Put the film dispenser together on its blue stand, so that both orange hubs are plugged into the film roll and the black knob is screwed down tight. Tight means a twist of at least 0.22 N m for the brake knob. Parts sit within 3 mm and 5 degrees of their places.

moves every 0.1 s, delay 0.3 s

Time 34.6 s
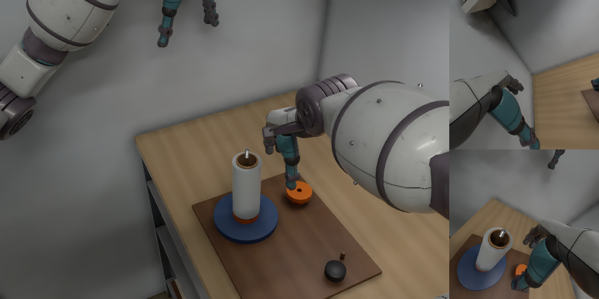C541 R534659417500600500475500597090t521502653i530612655m506613655e570573286 L482606473500600500429500430119t521513652i530370654m506370654e383630437

R505523502
R500511500
hold
R500499500
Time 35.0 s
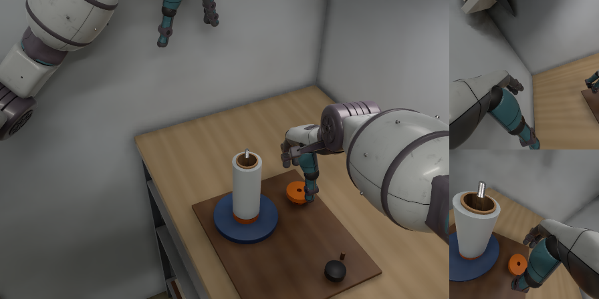C541 R541671420499600499474501597090t521502653i530612655m506613655e570582288 L482606473500600500429500430119t521513652i530370654m506370654e383630437

hold
R500502500t500501500m500498500
R500509500t500504500i500497500m500495500e499500503
R500517500
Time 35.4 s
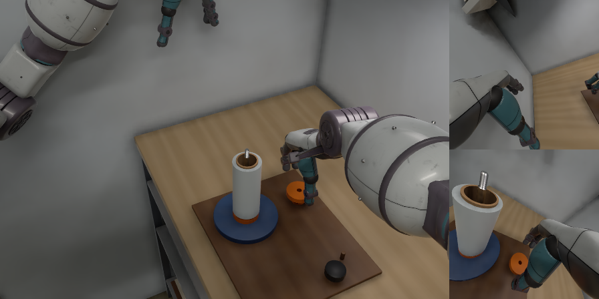C541 R541672420500600500475500597090t521502653i530612655m506613655e569584289 L481606472500600500429500430119t521513652i530370654m506370654e383630437

R500519500t500504500m500495500
R500516500t500504500i500497500m500495500
R501509500t500504500i500497500
Rt500504500
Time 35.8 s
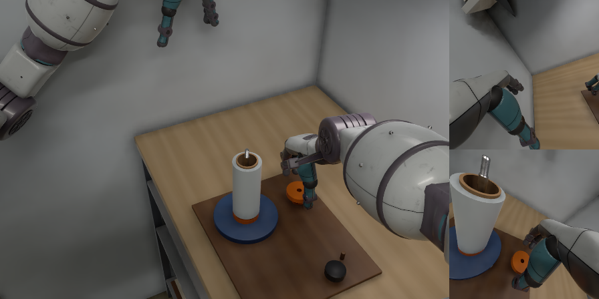C541 R541677420500600500475500597084t521505653i530610655m506609655e569584290 L482606472500600500429500430119t521513652i530370654m506370654e383630437

Rt500503500i500497500
Rt500504500i500498500m500498500
Rt500501500i500500499
Rt500503500i500498500m500495500
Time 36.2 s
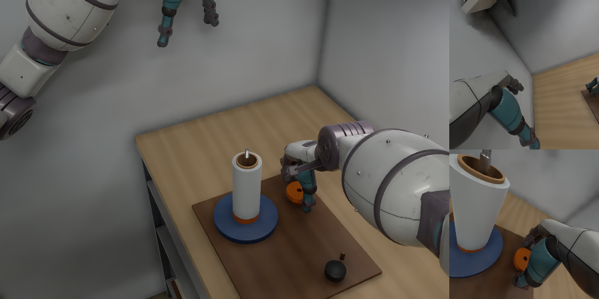C541 R542680420500600500475500597076t521510653i530607655m506605655e569587290 L482606472500600500429500430119t521513652i530370654m506370654e383630437

Rt500504500i500496500m500495500
Ri500495500m500495500
Rt500504500i500496500m500494500
Rt500504500i500495500m500494500
Rt500504500i500495500m500494500
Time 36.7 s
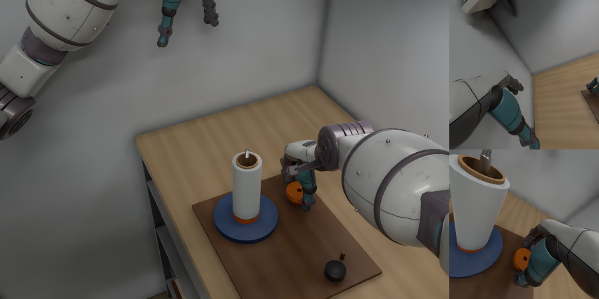C541 R542680420500600500475500597065t521515653i530602655m506599655e569587290 L482606472500600500429500430119t521513652i530370654m506370654e383630437

Rt500504500i500495500m500494500
Rt500504500i500495500m500494500
Rt500499500i500495500m500499500
Ri500495500
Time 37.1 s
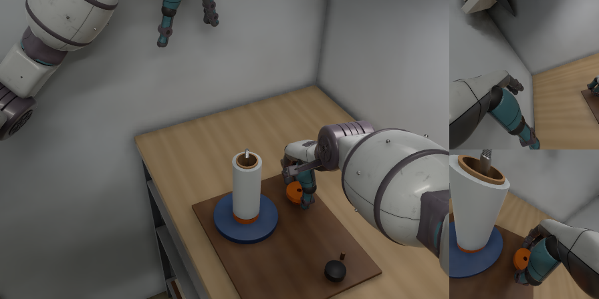C541 R542680420500600500475500597056t521518653i530597655m506593655e569587290 L482606472500600500429500430119t521513652i530370654m506370654e383630437

Ri500495500
Ri500495500m500500499
Rt500506499i500497499m500497499
Rt501514499i500494499m500495499
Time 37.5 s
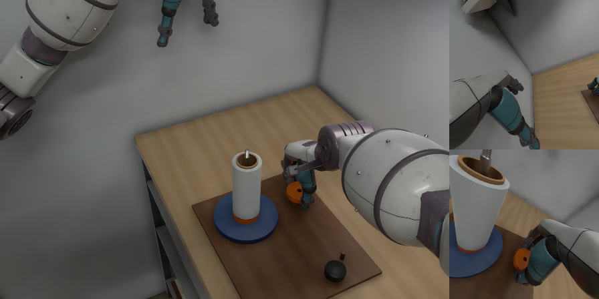C541 R542680420500600500475500597053t521517653i530591655m506591655e569587290 L482606472500600500429500430119t521513652i530370654m506370654e383630437

Rt501521497i500490498m500493499
R500499500t501520497i500489498m500493498
R500491500t501521497i500487498m500492498
R499479500t501520497m500491498
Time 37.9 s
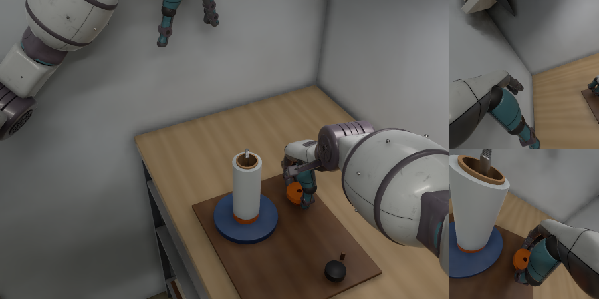C541 R542680420500600500475500597050t522519653i530590655m506590654e569587290 L482606472500600500429500430119t521513652i530370654m506370654e383630437

R499464500i500487497e502479495
R498454499e502473494
R496447498e502472492
R491447497500500500500e501471492
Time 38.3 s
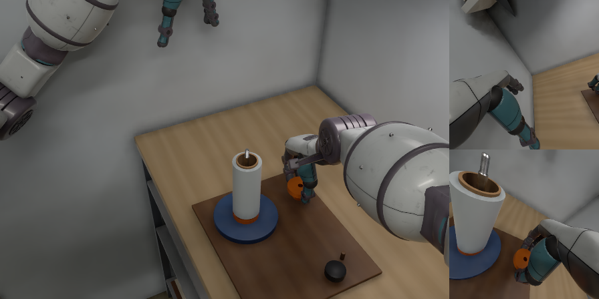C541 R542675420500600500475500597049t521520653i530589655m506590655e569585289 L482606473500600500429500430119t521513652i530370654m506370654e383630437

R486449494e500471493
R480451492e499470493
R473457488
R468461486
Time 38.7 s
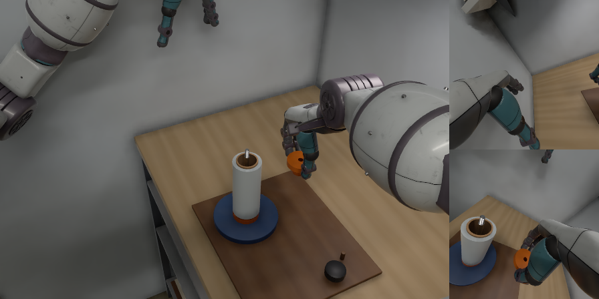C541 R539653419500600501475499597049t521520653i530589654m506589655e570574286 L482606472500600500429500430119t521513652i530370654m506370654e383630437

R464465484
R462469484e497475495
R463475485e495475497
R467480487
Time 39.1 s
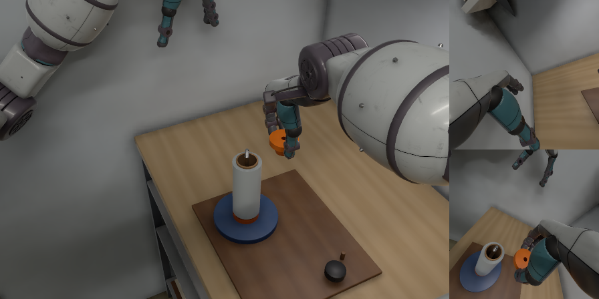C541 R525633413500600501475499597049t522520653i530589654m506589655e569560281 L482606472500600500429500430119t521513652i530370654m506370654e383630437

R477495490
R488504495
R496509498
R499505500
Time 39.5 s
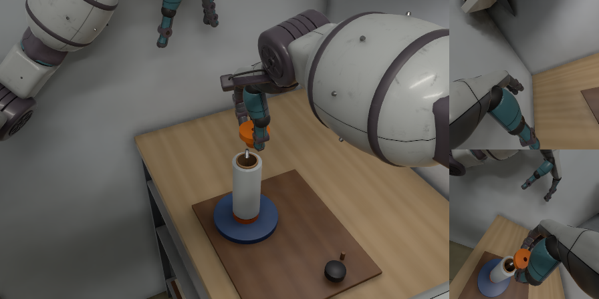C541 R512625407501600501475500597049t522520653i530589654m506589655e568552280 L481606472500600500429500430119t521513652i530370654m506370654e383631437

R500502500
hold
R500500500
hold
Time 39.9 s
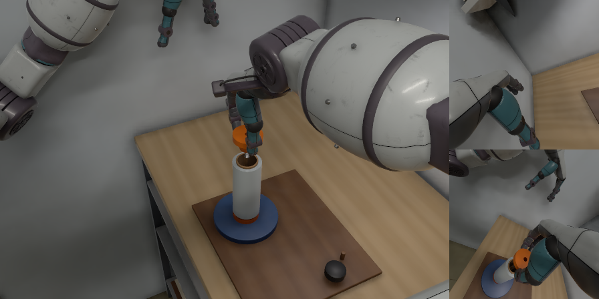C541 R511628407500600500475500597049t522520653i530589654m506589655e568553281 L482606472500600500429500430119t521513652i530370654m506370654e383630437

hold
R500501501
R500502502
R500504501
R500505500
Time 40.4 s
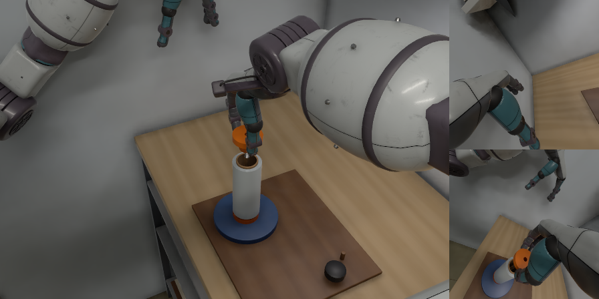C541 R511628407500600500475500597049t522520653i530589654m506589655e568553281 L482606472500600500429500430119t521513652i530370654m506370654e383630437

R500506500
R500506500
R500506500
R500505500
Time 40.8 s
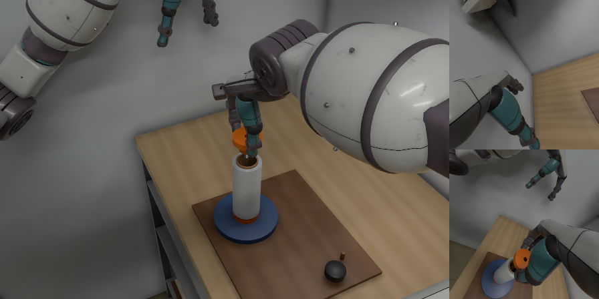C541 R511630407500600500475500597049t522520653i530589654m506589655e568554281 L482606472500600500429500430119t521513652i530370654m506370654e383630437

R500505500
R500505499
R499506499e499499502
R500506500
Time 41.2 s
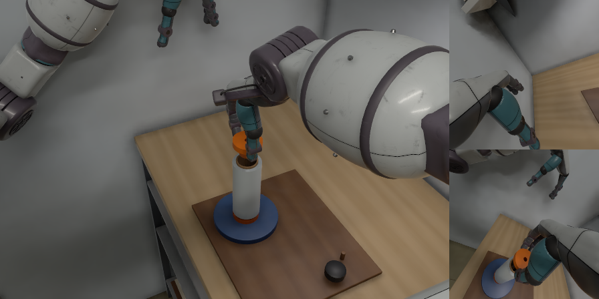C541 R511632407500600500475500597049t522520653i530589654m506589655e568556282 L482606472500600500429500430119t521513652i530370654m506370654e383630437

R500505501
R500506500
R500506500
R500506500
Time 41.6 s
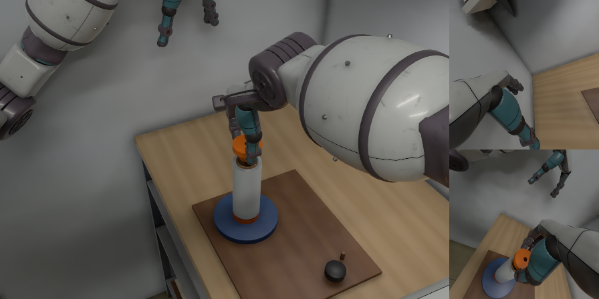C541 R511635407500600500475500597049t521520653i530589654m506589655e568555282 L482606472500600500429500430119t521513652i530370654m506370654e383630437

R500505500
R500505500
R500506500
R500506500
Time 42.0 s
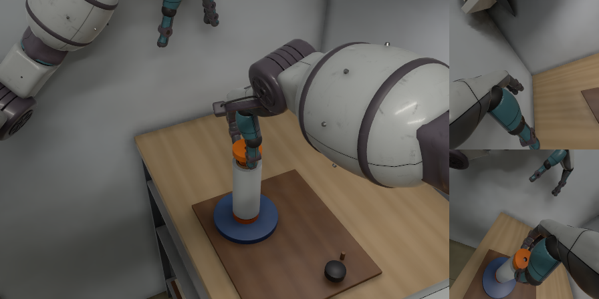C541 R511637407500600500475500597049t521520653i530589654m506589655e569557283 L482606472500600500429500430119t521513652i530370654m506370654e383630437

R500505500
R500505500
R500505500
R500506500
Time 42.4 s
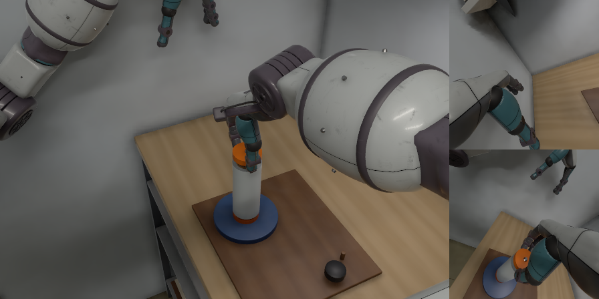C541 R511639407500600500475500597049t521520653i530589654m506589655e569558283 L482606472500600500429500430119t521513652i530370654m506370654e383630437

R500506500
R500505500
R500503500t502521497i499489498m501491497
R500500500
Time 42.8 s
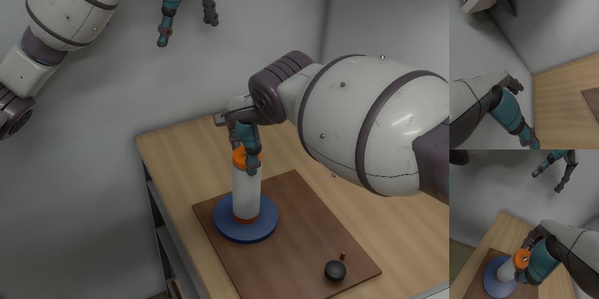C541 R511642407500600500475500597049t521520653i530589654m506589655e569560283 L482606472500600500429500430119t521513652i530370654m506370654e383630437

hold
hold
hold
hold
hold
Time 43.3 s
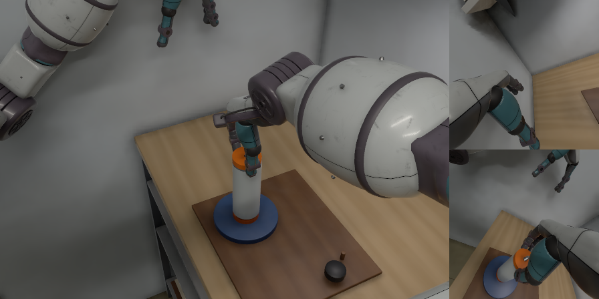C541 R511642407500600500475500597049t522520653i530589655m506589654e569560283 L482606472500600500429500430119t521513652i530370654m506370654e383630437

R500500500500499500500t501519497i499489498m500493498
R500501500500498500500t500508499i500495499m500497499
R500501500500497500500t500499500i501500500m501500500
R500501500500497500500i500501500m500501500
R500501500500497500500
R500499500500497500500t500499500i499501500m500501500
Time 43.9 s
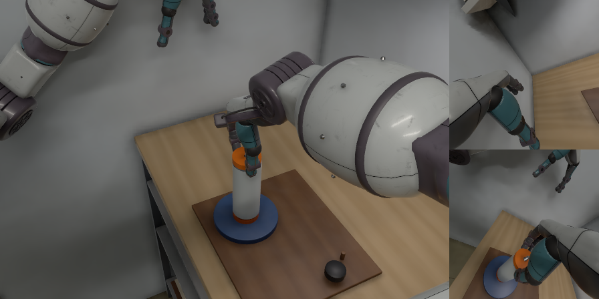C541 R511642407500600500473500596050t522519653i530589655m506589654e569561283 L482606472500600500429500430119t521513652i530370654m506370654e383630437

R500490500i500502500m500502500
R500478500t500495500i500507500m500507500
R501464499t500493500i500511500m500511500e499482494
R505459495t499493500i500511500m500511500e498479489
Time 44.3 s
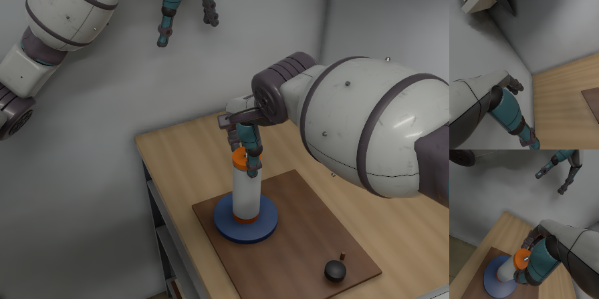C541 R511642407500600500469500595053t522517653i530591655m506591655e569561283 L482606472500600500429500430119t521513652i530370654m506370654e383630437

R517477485500498500500t499497500
R529502475500495500500t499500500
R535522470499494501500e512523465
R536528470499494501500e510522465
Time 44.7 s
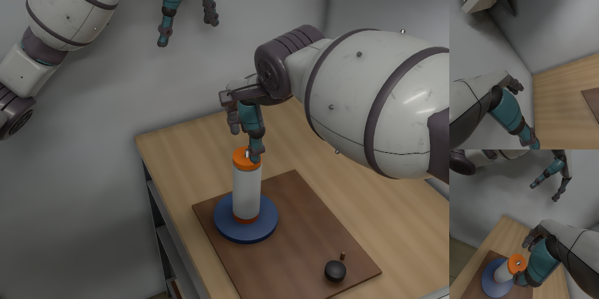C541 R511629407500600500469500595069t522511653i530601655m506601655e569555280 L482606473500600500429500430119t521513652i530370654m506370654e383630437

R534530470500495500500
R533528471500495500500
R533530470499495500500
R534529471499495500500e504521468
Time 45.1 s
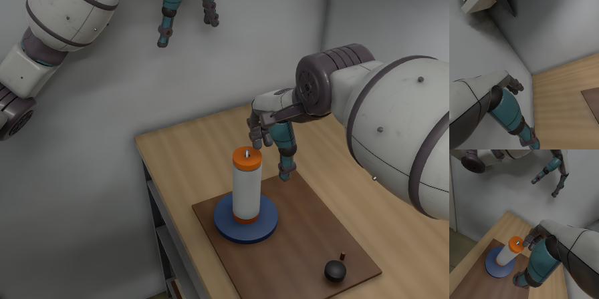C541 R524635395500600500461500592072t521511653i530604655m506604655e573562266 L482607472500600500429500430119t521513652i530370654m506370654e383631437

R534530471500494500500e502519470
R533532472500494500500e501520472
R531532473500495500500e500519475
R526539474499496500500e499521481
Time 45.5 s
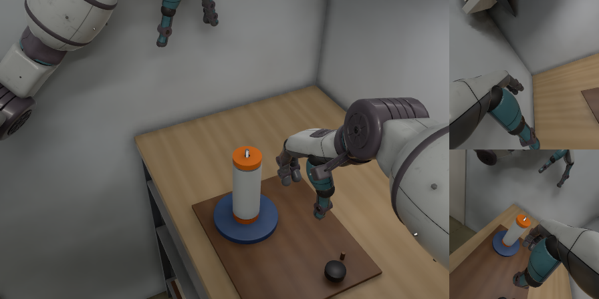C541 R538646382500600500455500589072t521511653i530604655m506604655e575572251 L481606472500600500429500430119t521513652i530370654m506370654e382630437

R518539484e499519490
R509538493e499517500
R502534498e500515505
R500520501e500509504
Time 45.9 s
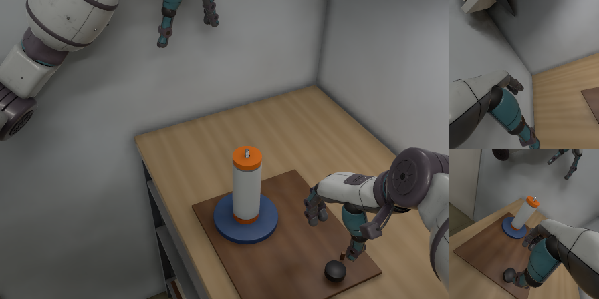C541 R552663370500600501448499585072t521511653i530604655m506604655e575583240 L482606472500600500429500430119t521513652i530370654m506370654e382630437

R500510501e500504503
Re500501501
R500499500
hold
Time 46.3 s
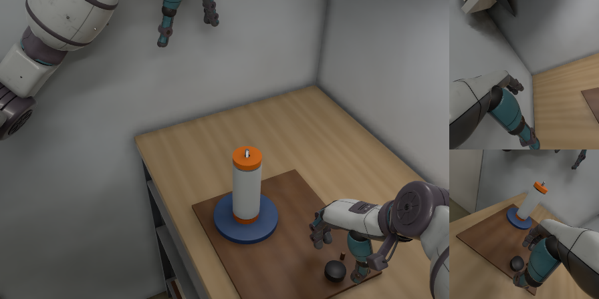C541 R553675369500600500447500585072t521511653i530604655m506604655e575588241 L482606473500600500429500430119t521513652i530370654m506370654e382630437

R500501500t500502500i500498500m500498500
R500509500t500505500i500495500m500495500
R500518500
R500521500t500504500i500495500m500495500
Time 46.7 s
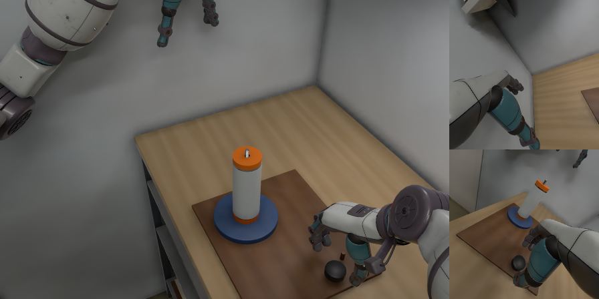C541 R553675369500600500448500585072t521511653i530604655m506604655e575587241 L482606472500600500429500430119t521513652i530370654m506370654e382630436

R500517500t500504500i500495500m500495500
R499510500t500504500
Rt500504500
Rt500501500i500498500
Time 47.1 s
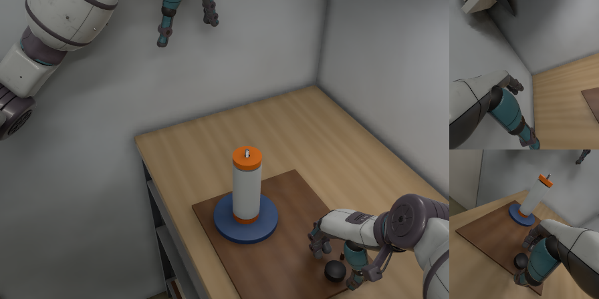C541 R553681369500600500448500585063t521516653i530599655m506599655e575590242 L482606472500600500429500430119t521513652i530370654m506370654e382630436

Rt500506499i500495499m500498499
Rt500502500i500498500m500498500
Rt500505500i500496500m500495500
Rt500504500i500496500
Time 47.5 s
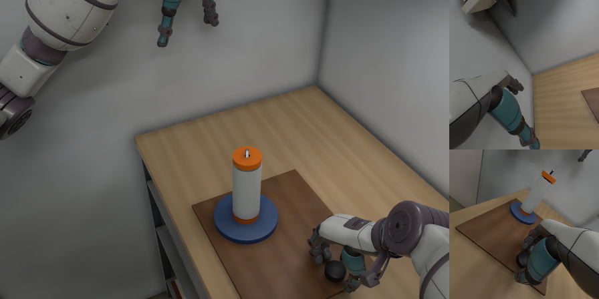C541 R553683369500600500448500585055t521520653i530595655m506595655e575592242 L482606472500600500429500430119t521513652i530370654m506370654e382630437

Ri500495500m500495500
Rt500504500i500495500m500495500
Rt500504500i500496500m499495500
Ri500495500m499495500
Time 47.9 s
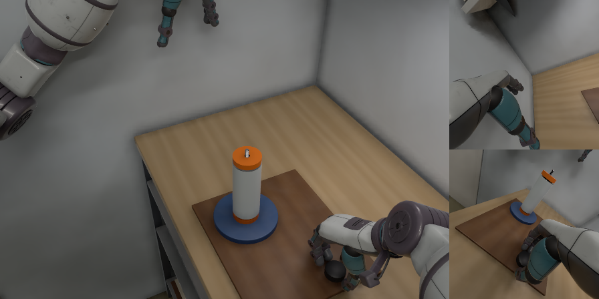C541 R553683369500600500448500585044t522525653i529589654m506590654e575592242 L482606472500600500429500430119t521513652i530370654m506370654e382630437

Rt500504500i500495500m500495500
Rt500504500i500496500m500495500
Rt500499500i500501500m500495500
Rt500504499i500497499m500499499
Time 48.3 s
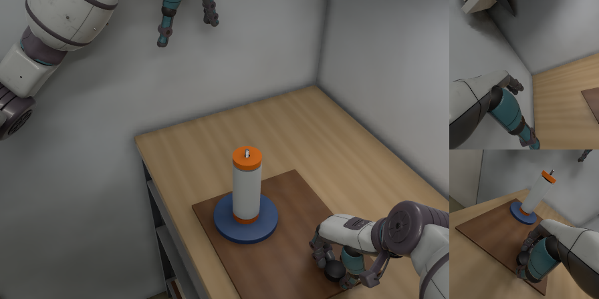C541 R553683369500600500448500585036t522528653i529585654m506585654e575592242 L482606472500600500429500430119t521513652i530370654m506370654e382630437

Rt500511497i500493498m500498498
Rt501515497i500491498m500498499
Rm500497499
Rm501496499
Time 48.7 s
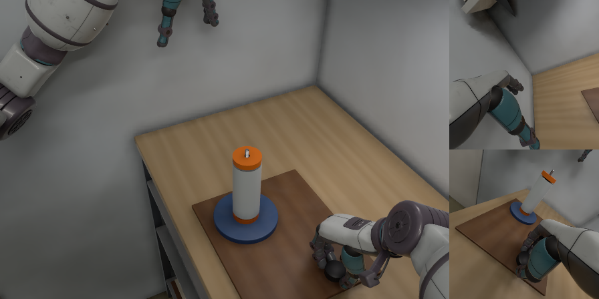C541 R553683369500600500448500585033t522529653i529583654m506582654e575592242 L482606472500600500429500430119t521513652i530370654m506370654e382630436

Ri500491498m501495499
Rt501513498
Rt501513497m500495498
Rt501514497i499491498
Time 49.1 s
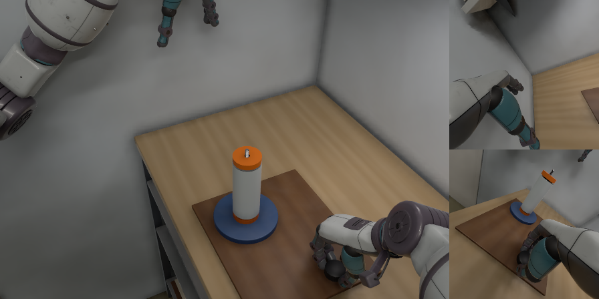C541 R553683369500600500448500585031t522531653i530582654m506582654e575592242 L482606472500600500429500430119t521513652i530370654m506370654e382630437

hold
R500498500t502515496i500490497
R500489500i500490497e501492500
R499478501500499500500m500495498e501487499
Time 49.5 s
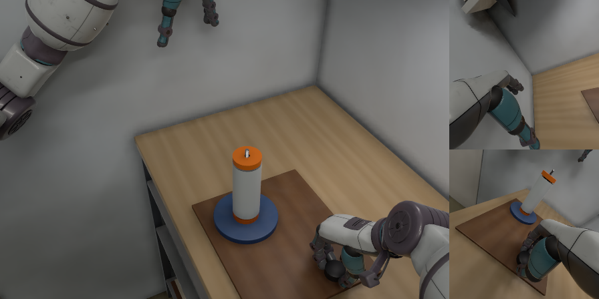C541 R553683369500600500448500585030t521531653i530582654m506582654e575592242 L482606472500600500429500430119t521513652i530370654m506370654e382630437

R493464506500497500500t502516496e501484503
R486455512500495500500i499490497e501482509
R478456519499492500500t502517496i499489497m500494498e501483520
R473460524499490500500t502518496e501486528
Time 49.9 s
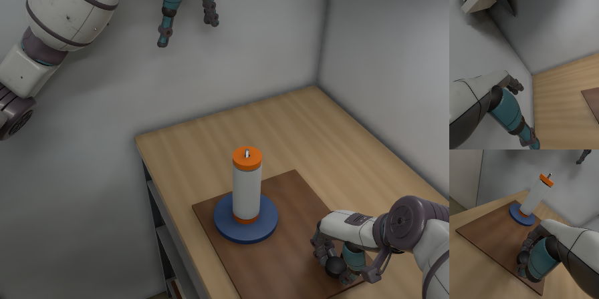C541 R553679369500600500447500585030t522531653i530581654m506582654e575589242 L482606472500600500429500430119t521513652i530370654m506370654e383630437

R470464527499489500500e500487534
R468464528500488500500e499487536
R468463528500488501500e497486539
R468464528500488501500e496487538
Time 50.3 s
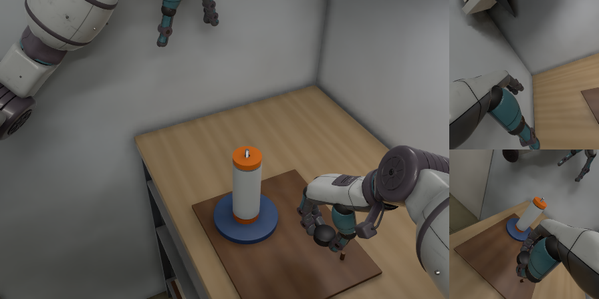C541 R544661376500600500439500579030t522531653i529581654m505581654e575582249 L481606472500600500429500430119t521513652i530370654m506370654e382630437

R469464528500489500500
R469464528500489500500
R469463527500488500500e491485539
R469465526500488500500
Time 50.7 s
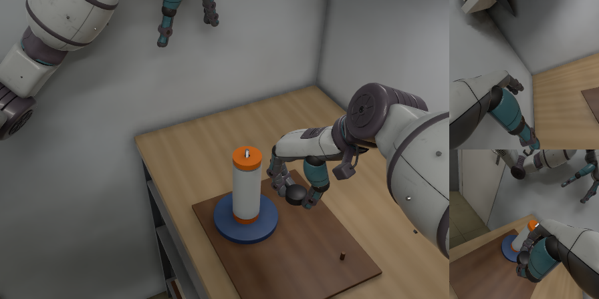C541 R531646388500600500426500567030t522531653i529582654m505581654e575576264 L482606472500600500429500430119t521513652i530370654m506370654e383630437

R470473526500489500500
R473487523500490500500e488496537
R483502515500493500500
R494511506
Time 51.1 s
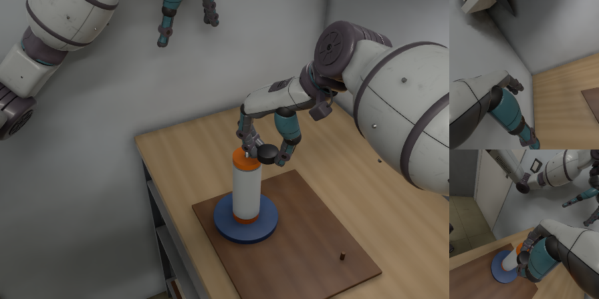C541 R518630400500600500415500553030t522531653i529582654m505581654e571571281 L482606472500600500429500430119t521513652i530370654m506370654e383630437

R500512500
R500507499
hold
hold
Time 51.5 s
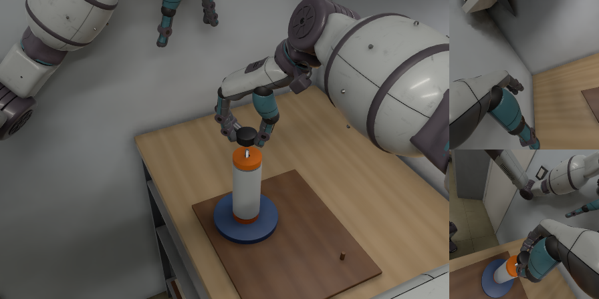C541 R511630406500600500410501544030t522531653i529582654m505581654e568572291 L481606473500600500429500430119t521513652i530370654m506370654e383630437

hold
hold
hold
R501501499
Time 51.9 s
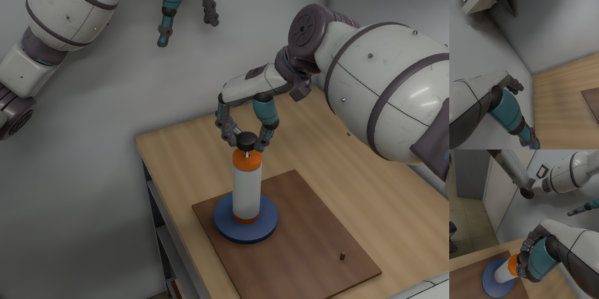C541 R511631406500600500410500545030t522531653i529582654m505581654e568572291 L482606472500600500429500430119t521513652i530370654m506370654e383630437

R501502499t501517496i500488497
R500504499
R500505500
R500505500
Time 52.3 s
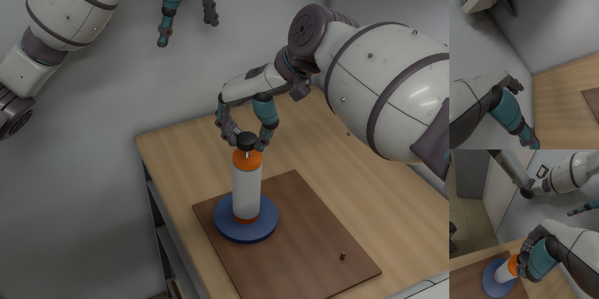C541 R511631406500600500411500545030t522531653i529581654m505581654e568572291 L482606472500600500429500430119t521513652i530370654m506370654e383630437

R500505500
R500505500
R500505501
R500505501
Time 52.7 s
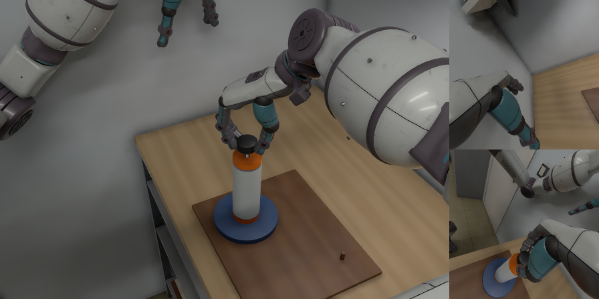C541 R511633406500600500411500545030t522531653i530581654m505581654e568573291 L482606472500600500429500430119t521513652i530370654m506370654e383630437

R500505500
R500500500
hold
hold
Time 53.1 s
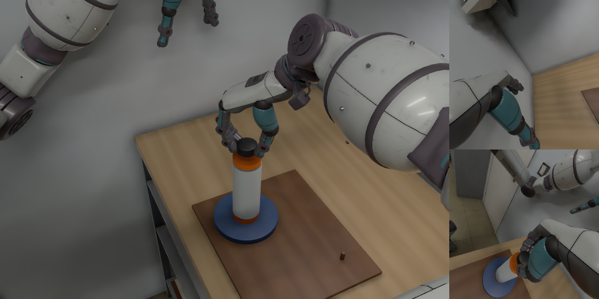C541 R511635406500600500411500545030t522531653i530581654m505581654e568575291 L482606472500600500429500430119t521513652i530370654m506370654e383630437

hold
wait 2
R499500500500506500500
R499500500500513500500t502527492i500483494m501492497
R499500500500522500500t503532490i500480493m501491497
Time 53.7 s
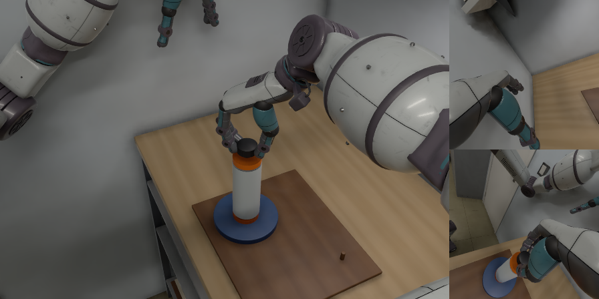C541 R511635406500600500411500545029t522531653i530581654m505581654e568575291 L482606472500600500429500430119t521513652i530370654m506370654e383630437

R499500501500530500500t503534489i499479493m501489497e503475483
R499500501500534500500
R499500501501533500500t504534489e498462487
R499500501501531500500
